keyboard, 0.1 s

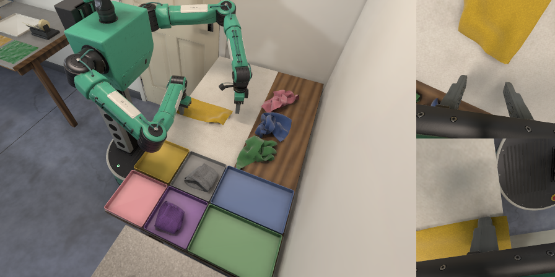R -148 999 965, 0 100 0, -91 0 42, 0. L 157 931 941, 0 100 0, 9 0 100, 60. Base. Camera 1013, 0 79 61, 100 0 0

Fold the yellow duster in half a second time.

R> a4
